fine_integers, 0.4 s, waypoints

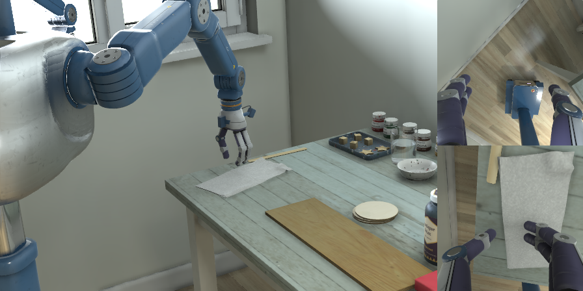R 634 -281 51, 2 3 -100, -52 -86 -3, 46, tips 0 -32 145, 12 31 147, -12 31 147. L 659 225 228, 0 0 -100, 0 -100 0, 126, tips 0 75 145, 12 -74 147, -12 -74 147. Camera -1117 -874 759, 88 32 -34, 31 -95 -8
63362,-28148,5141,-29951,8356,-117,4609,0,-3232,14531,1152,3097,14656,-1152,3078,14657,65936,22527,22844,-31401,-16,39,12610,0,7515,14544,1151,-7409,14653,-1152,-7409,14653

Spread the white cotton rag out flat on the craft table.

63548,-28289,4878,-29952,8346,-117,4542,0,-3191,14487,1152,3114,14683,-1152,2995,14661,65938,22530,22843,-31401,-16,9,12610,0,7515,14544,1152,-7409,14653,-1151,-7409,14653
